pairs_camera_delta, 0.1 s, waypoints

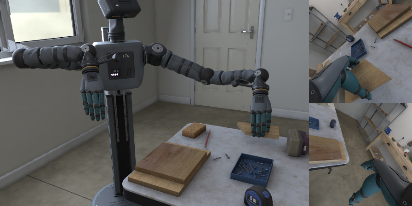R -195 28 973, 4 95 31, 26 29 -92, 96, tips 15 -12 123, 21 106 124, 4 106 125, -13 107 122, -28 104 102. L 406 103 1096, 9 96 26, 36 -27 89, 91, tips 15 8 124, 21 -98 125, 4 -98 125, -12 -99 121, -28 -92 108. Camera 520, -4 -95 -31

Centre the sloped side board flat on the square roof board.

R: position x=-1 y=+0 z=-1 rotation rx=+0.0 ry=+0.0 rz=-0.1 thumb thumb_x=+0 thumb_y=+0 thumb_z=+0 | L: position x=-44 y=-9 z=-21 rotation rx=+0.3 ry=-0.4 rz=-0.2 grip=-15 thumb thumb_x=-1 thumb_y=-31 thumb_z=+3 index index_x=+0 index_y=+18 index_z=+2 middle middle_x=+0 middle_y=+12 middle_z=+0 ring ring_x=+0 ring_y=+5 ring_z=+1 little little_x=+0 little_y=+0 little_z=+0
